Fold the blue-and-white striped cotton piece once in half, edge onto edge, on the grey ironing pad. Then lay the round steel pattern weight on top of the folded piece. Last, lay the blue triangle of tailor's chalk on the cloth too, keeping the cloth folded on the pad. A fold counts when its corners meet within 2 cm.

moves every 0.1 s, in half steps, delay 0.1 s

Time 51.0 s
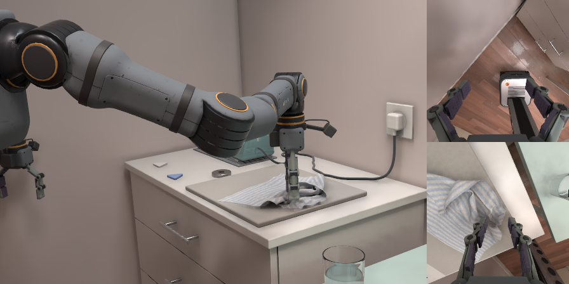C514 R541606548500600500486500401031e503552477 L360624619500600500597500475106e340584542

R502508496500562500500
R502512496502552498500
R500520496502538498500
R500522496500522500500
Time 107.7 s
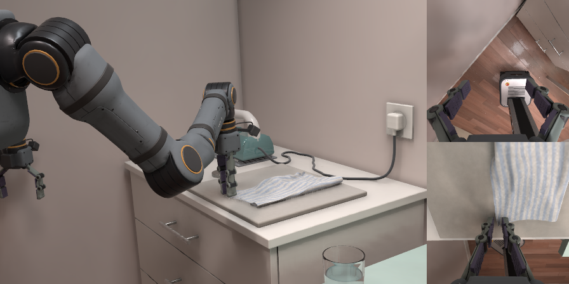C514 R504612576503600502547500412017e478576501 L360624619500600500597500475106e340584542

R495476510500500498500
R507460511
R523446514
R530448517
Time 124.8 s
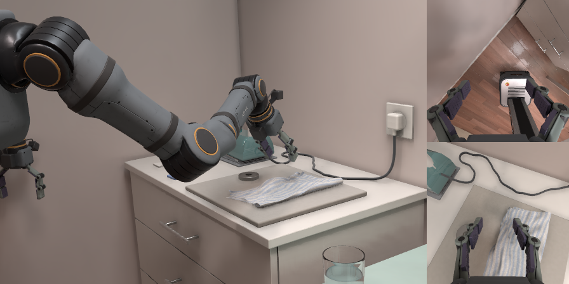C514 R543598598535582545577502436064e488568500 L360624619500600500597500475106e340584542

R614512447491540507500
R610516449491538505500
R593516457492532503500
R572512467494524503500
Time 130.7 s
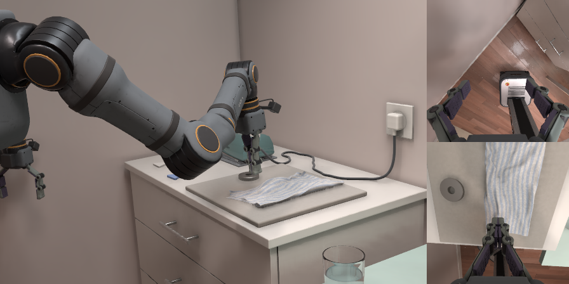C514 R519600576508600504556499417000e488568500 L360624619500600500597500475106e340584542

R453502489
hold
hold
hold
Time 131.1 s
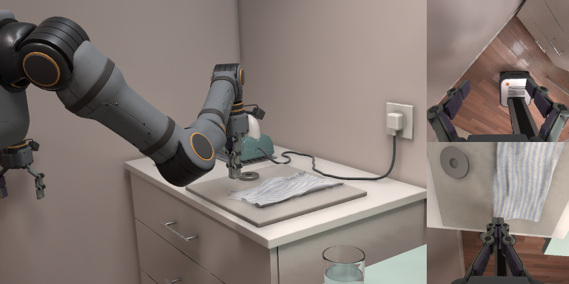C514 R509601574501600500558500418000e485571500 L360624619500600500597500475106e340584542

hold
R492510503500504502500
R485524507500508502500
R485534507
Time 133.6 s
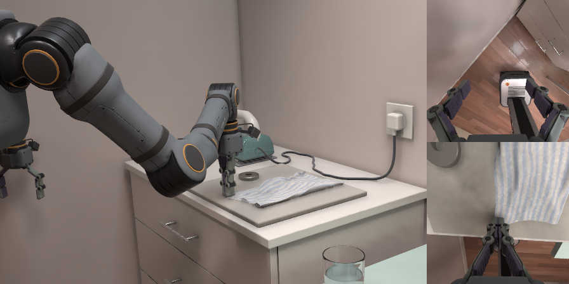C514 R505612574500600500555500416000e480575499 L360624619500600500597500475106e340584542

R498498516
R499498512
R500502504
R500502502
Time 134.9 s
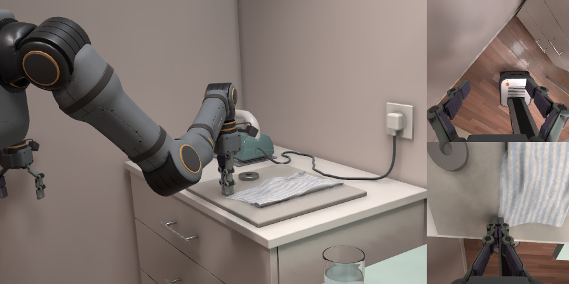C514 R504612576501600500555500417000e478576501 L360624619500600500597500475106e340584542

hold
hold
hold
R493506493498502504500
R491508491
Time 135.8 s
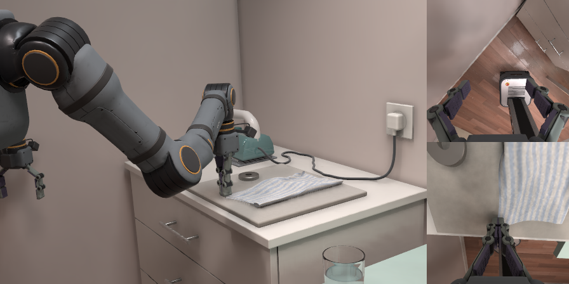C514 R503612575500600500554500416000e478576500 L360624619500600500597500475106e340584542

R497504492
R497500494
R499490494
R503478494
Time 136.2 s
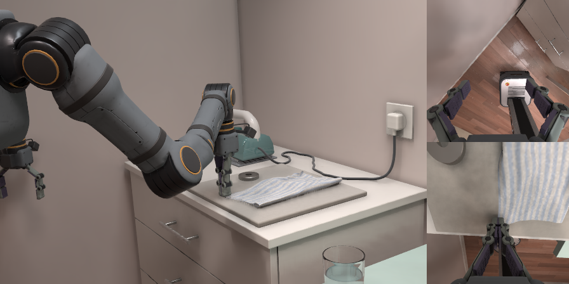C514 R502612575500600500554500416000e479576500 L360624619500600500597500475106e340584542

R512460497
R516450500
R512460499
R506480499
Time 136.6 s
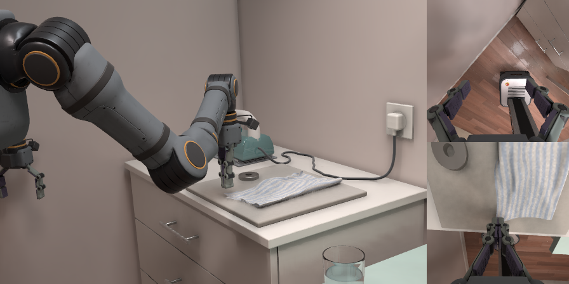C514 R505605575499600500554500416000e482573501 L360624619500600500597500475106e340584542

hold
hold
hold
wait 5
R512496483500500500537
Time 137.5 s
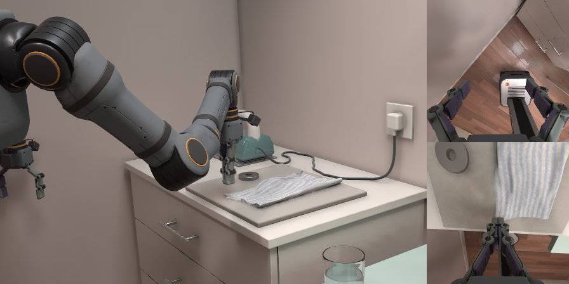C514 R505605575499600499554500416000e482573501 L360624619500600500597500475106e340584542

R526492464
R542490444502502500500
R549490431
R554494425
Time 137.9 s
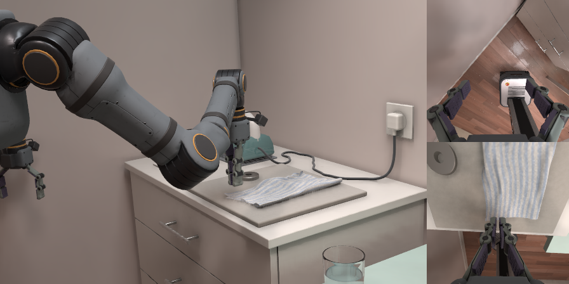C514 R512604567500600500554500416018e490569491 L360624619500600500597500475106e340584542

R554498427502502502500
R549510433
R542524440
R526534458502502500500
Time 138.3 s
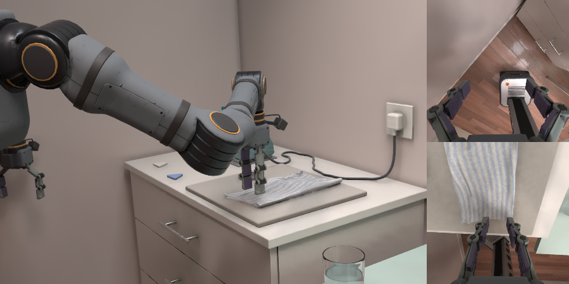C514 R520605556499600501553501415037e498560479 L360624619500600500597500475106e340584542

R512534477
R503526492
R498516496
R498508498
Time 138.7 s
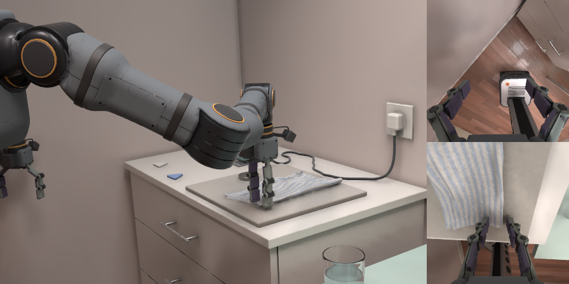C514 R523611552498600502552502415037e500556473 L360624619500600500597500475106e340584542

R498504498
hold
hold
hold
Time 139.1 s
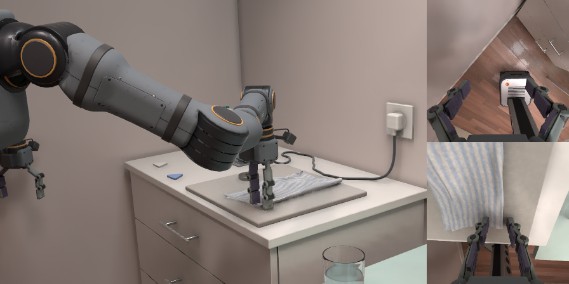C514 R523612552498600502552502415037e500556473 L360624619500600500597500475106e340584542

R498500496498500498488
hold
hold
hold
R499500494
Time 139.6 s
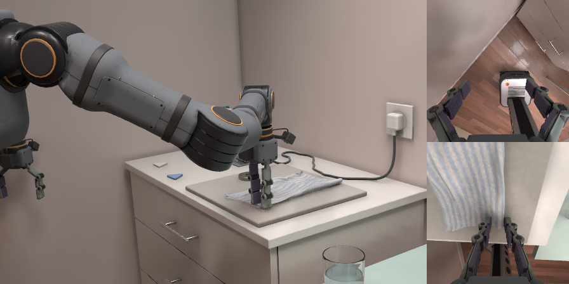C514 R523612552499600502552502415026e500556473 L360624619500600500597500475106e340584542

hold
hold
hold
R501500492500502500500
R501500488
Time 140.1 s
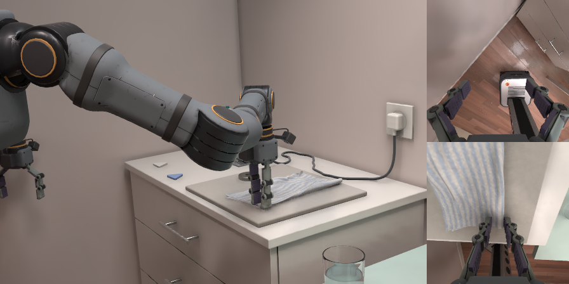C514 R523612552499600502552502415026e500556473 L360624619500600500597500475106e340584542

R503500486
R503500486
R503500488
R503500490
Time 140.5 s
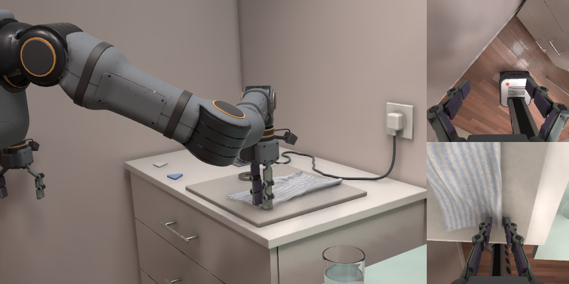C514 R524612550499600502552502414026e501553471 L360624619500600500597500475106e340584542

R501500492
hold
R501494494
R500484496
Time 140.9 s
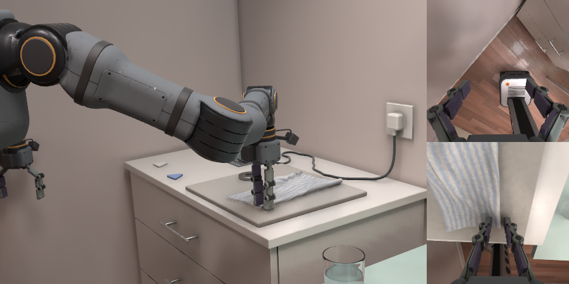C514 R524612550499600502552502414026e502552470 L360624619500600500597500475106e340584542

R500468498
R500456502
R500464502
hold
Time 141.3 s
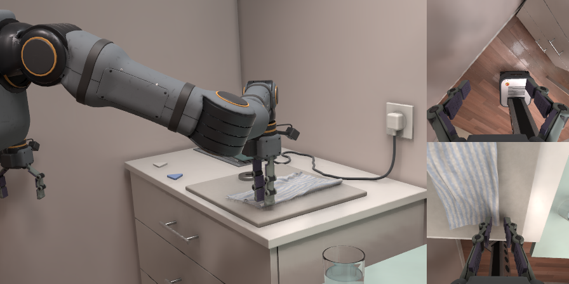C514 R525608550499600502552502414025e503549470 L361624619500600500597500475106e340584542

hold
hold
R515482510501502494475
R532466525503502488500
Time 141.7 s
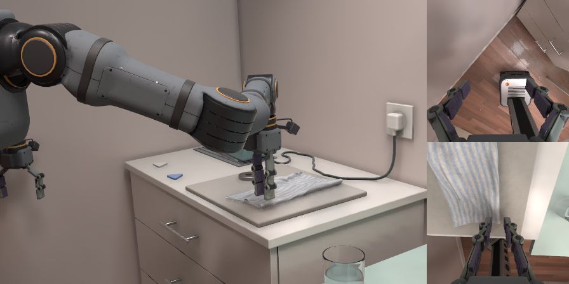C514 R525606550499600501552502414025e503549471 L360624619500600500597500475106e340584542

R553458548506502482500
R568464561510502479500
R579478574513502473500
R585494579515502469500
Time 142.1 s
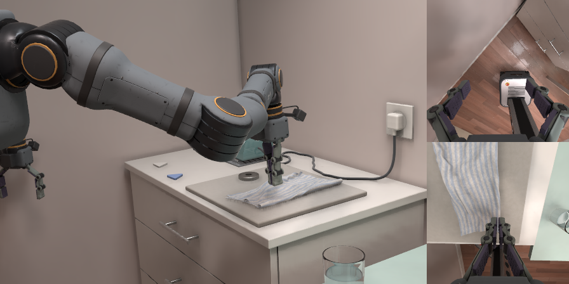C514 R535600559509599506551500414000e500556483 L360624619500600500597500475106e340584542

R588504583517502468500
R590506585517502468500
R590506587518502466500
R588506585518502466500
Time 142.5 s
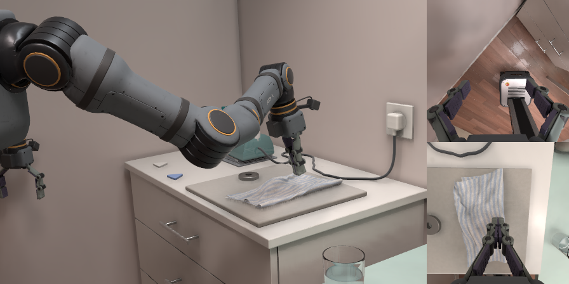C514 R552600574526595515549500413000e494561499 L360624619500600500597500475106e340584542

R579516576515502471500
R566528561512500477500
R544540541508500485500
R528544523
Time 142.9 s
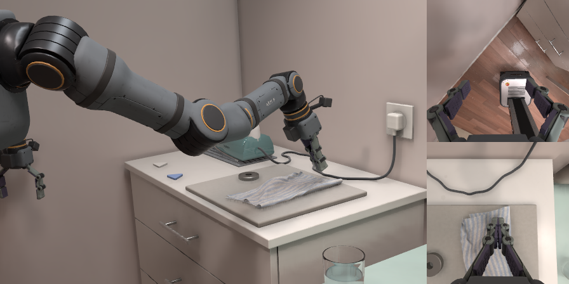C514 R566605587539589522548500413000e491557513 L360624619500600500597500475106e340584542

R511534509
R502522502
R498510498
R498506496
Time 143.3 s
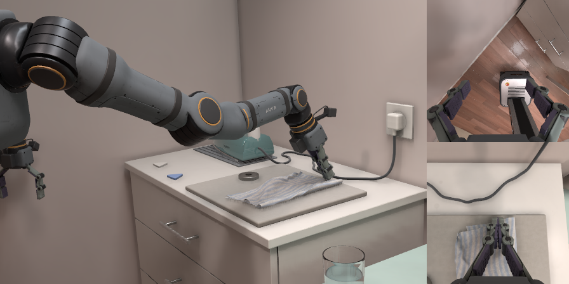C514 R568611590541588523548500413000e490556516 L360624619500600500597500475106e340584542

R498502496
hold
hold
hold
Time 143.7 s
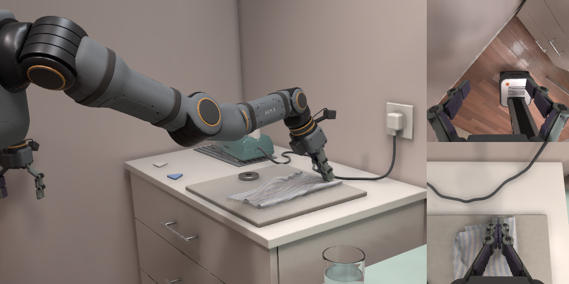C514 R568612589542588523548500413000e489556516 L360624619500600500597500475106e340584542

R501500494502498498500
R503500490
R505500486
R505500486
R505500486
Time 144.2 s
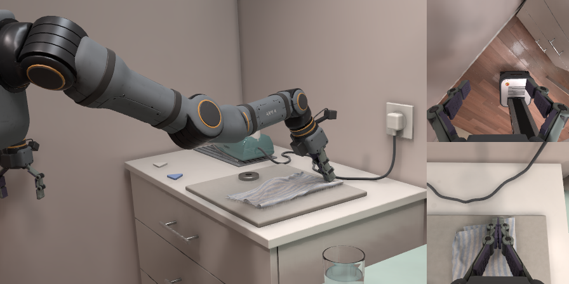C514 R569612588543587524549500413000e490557514 L360624619500600500597500475106e340584542

R505500486
R505500486
R505500488
R503500490
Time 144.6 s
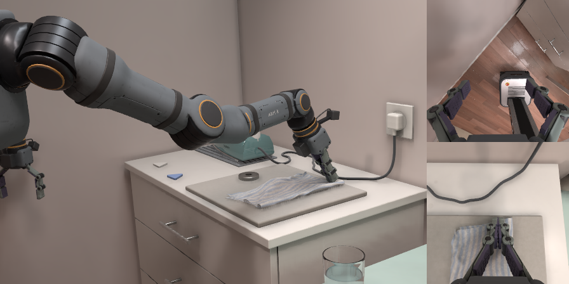C514 R570612587543587525549500413000e491557513 L360624619500600500597500475106e340584542

hold
hold
hold
R496494496
R496488496498500502500
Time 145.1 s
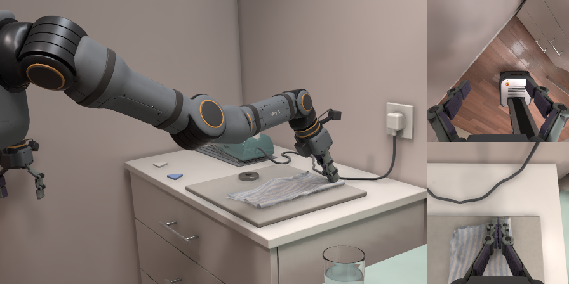C514 R571612586543587524549500413000e491557512 L360624619500600500597500475106e340584542

R492474497
R488460499
R478450500
R474450501
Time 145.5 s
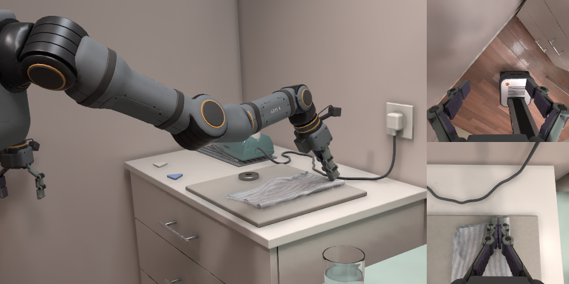C514 R570607586542588524549500413000e492557511 L361624619500600500597500475106e340584542

R478464500
hold
hold
hold
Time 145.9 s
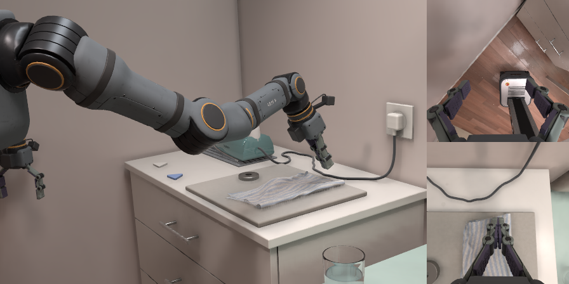C514 R567602586542588524549500413000e492558509 L360624619500600500597500475106e340584542

R473492511498496504540
R443488524493492507540
R409484541489486513540
R387484549486482517540
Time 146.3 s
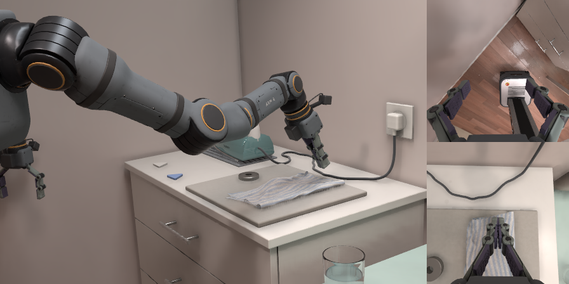C514 R561601589539589523552499415007e490559512 L361624619500600500597500475106e340584542

R374488556486480521540
R368492557484478520540
R367498559484478520535
R370502557484478520500
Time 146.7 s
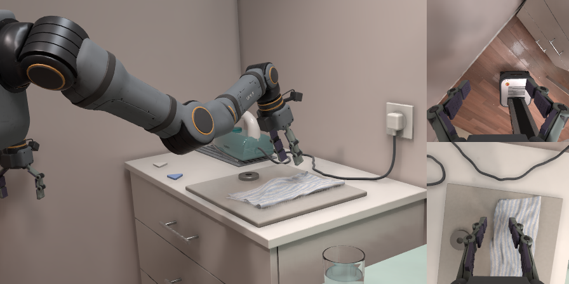C514 R540600599525595518562498422061e482560521 L360624619500600500597500475106e340584542

R387506549486482519500
R410504537490486515500
R446502521495492510500
hold
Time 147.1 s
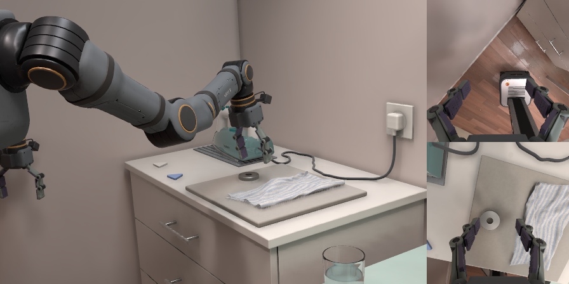C514 R522601607515598513570499428074e476559528 L360624619500600500597500475106e340584542

hold
hold
hold
R498514500
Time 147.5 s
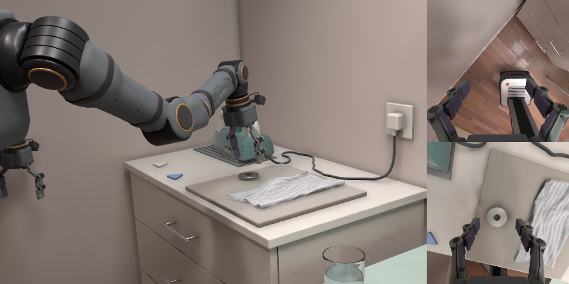C514 R519601608512598512571500429074e475559529 L360624619500600500597500475106e340584542

R498530502
R498544502500498500500
R498544502
R498538500
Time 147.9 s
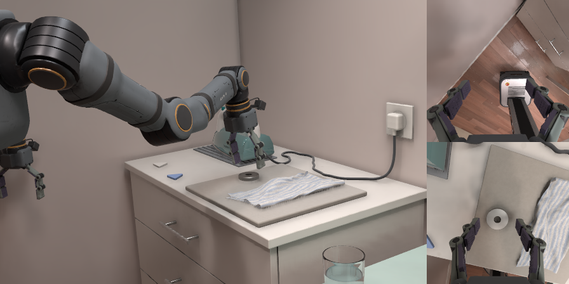C514 R519607609512599512571500430074e474559530 L360624619500600500597500475106e340584542

R498528498
R498514498
hold
hold
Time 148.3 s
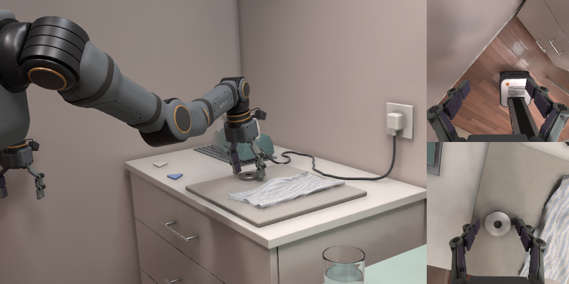C514 R519612609512599512571500430074e474560530 L360624619500600500597500475106e340584542

hold
hold
hold
R498496496
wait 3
R498496498500500500469
hold
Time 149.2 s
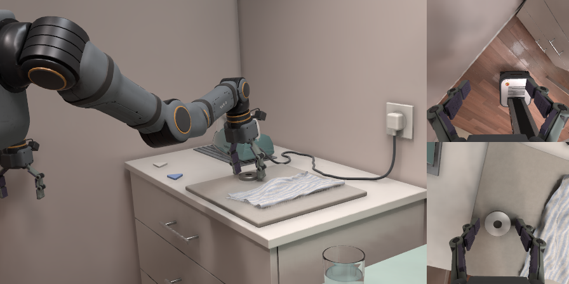C514 R519612609512598512571500430074e474560529 L360624619500600500597500475106e340584542

hold
hold
hold
hold
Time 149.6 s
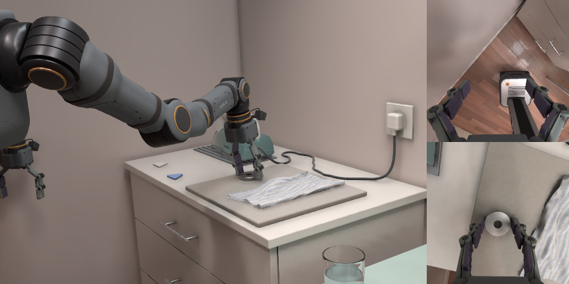C514 R519612609512598512571500430055e474560530 L360624619500600500597500475106e340584542

hold
hold
R501480492
R508464485
R523446470500502500500
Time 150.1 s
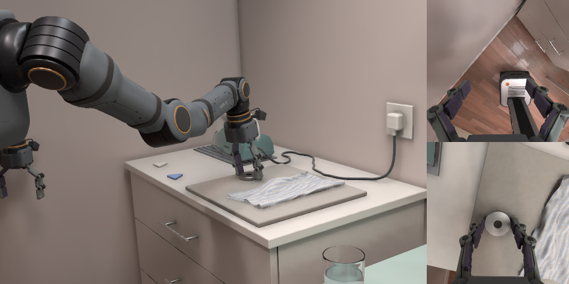C514 R520611608512598512571500430055e474560529 L360624619500600500597500475106e340584542

R537442451
R558454425
R572474407
R583494398
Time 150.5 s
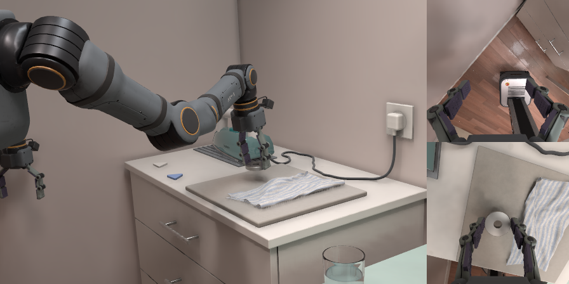C514 R526602601513598513571500429055e479561524 L360624619500600500597500475106e340584542

R582508400
R567526416
R549542437
R528544459
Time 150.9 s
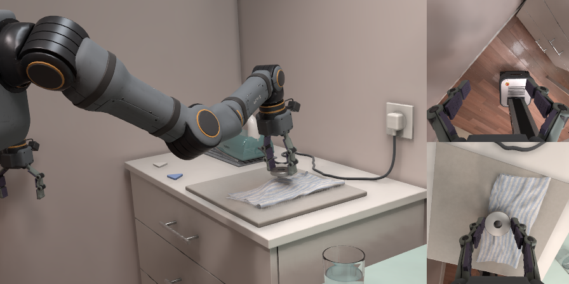C514 R541605583512599512571500430055e490561508 L361624619500600500597500475106e340584542

R515536475
R505520488
hold
hold
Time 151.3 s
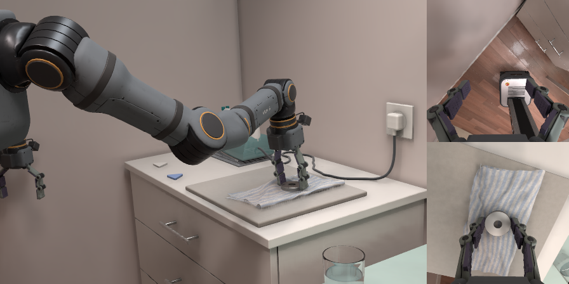C514 R545611579512599512571500430055e491562506 L360624619500600500597500475106e340584542

hold
R498498498500500500510
R498498498500500500508
hold
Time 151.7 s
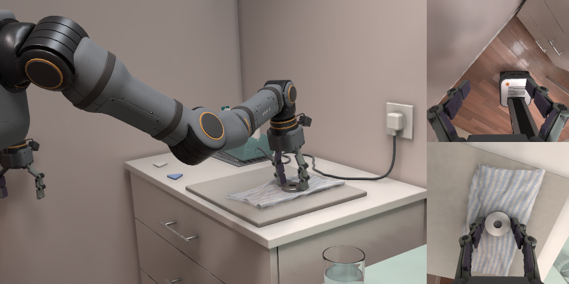C514 R545612579512599512571500429059e491562506 L360624619500600500597500475106e340584542

hold
R496496498
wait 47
R496494498
R492478501
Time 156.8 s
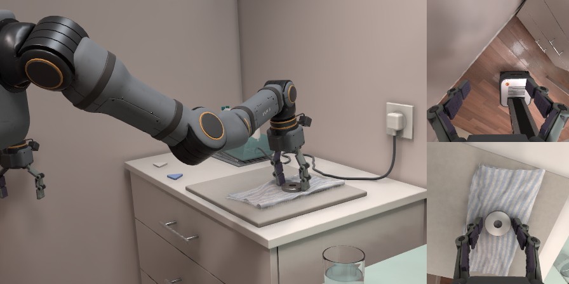C514 R545612579512599512571500429063e491562506 L360624619500600500597500475106e340584542

R481458508
R457442528
R429442543500498500500
R403458561500490500500
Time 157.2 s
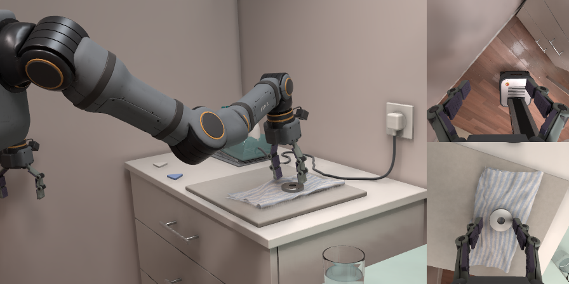C514 R542606581512598512571500429063e490562506 L360624619500600500597500475106e340584542

R388478571502482500500
R382494577502480500500
R380502576502482498500
R380504574502484498500
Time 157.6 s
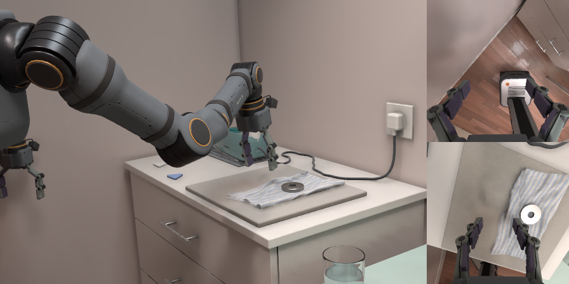C514 R521601595511598514577500437063e479567517 L360624619500600500597500475106e340584542

R380504576502484500500
R380502576502484500500
R380504576502484500500
R380504576502484498500
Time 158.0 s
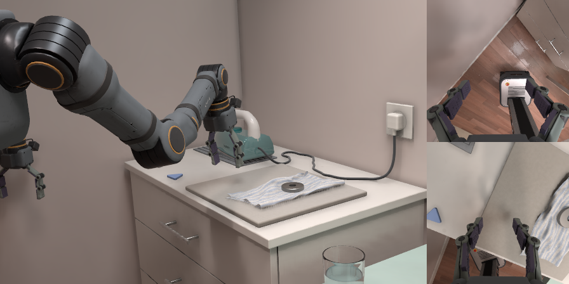C514 R500602608510598516583500445063e464569527 L360624619500600500597500475106e340584542

R382504575502484498500
R382502575502484498500
R388502571502484500500
R403502561502488500500
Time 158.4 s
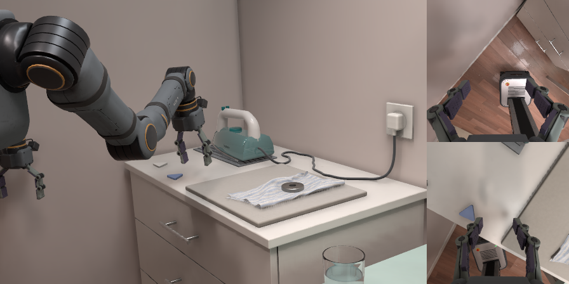C514 R479604622510598518588500453063e450565537 L360624619500600500597500475106e340584542

R425500547502490500500
R453500525
R479498510
hold
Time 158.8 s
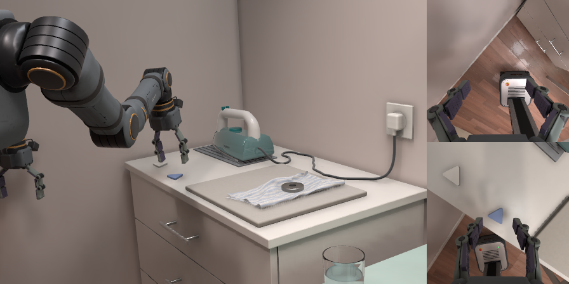C514 R466604630509598518591500458063e445561541 L360625619500600500597500475106e340584542

hold
hold
hold
hold
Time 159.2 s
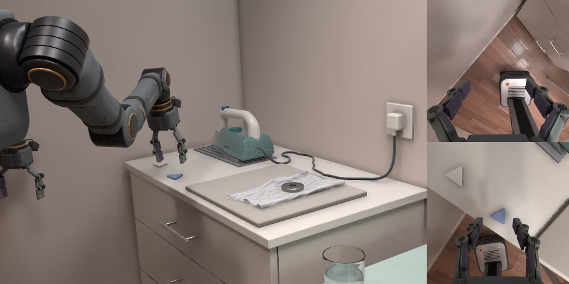C514 R466604631509598519591500458063e445561541 L360624619500600500597500475106e340584542

R500498496
R502500496
hold
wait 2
R500514500
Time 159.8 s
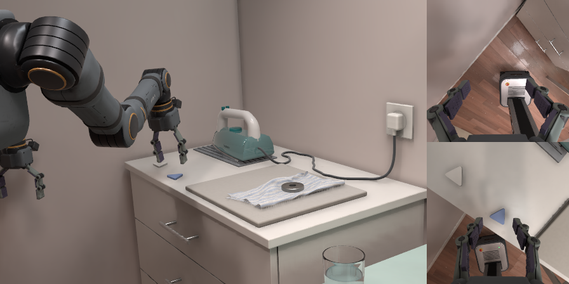C514 R466605630509598519591500458063e445561540 L360624619500600500597500475106e340584542

R500530502
R500542504
R500542504
R500536500
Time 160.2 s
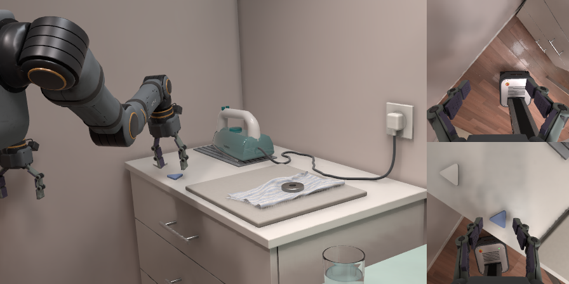C514 R466611631509598518591500458063e445561541 L360624619500600500597500475106e340584542

R500526498
R500514496
hold
hold
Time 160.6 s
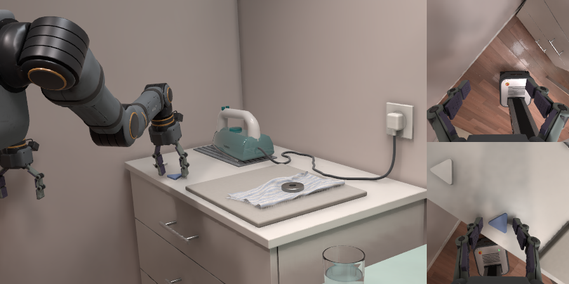C514 R466615632509598519591500458063e445561541 L360624619500600500597500475106e340584542

R498498498
hold
R498498498500498500465
hold
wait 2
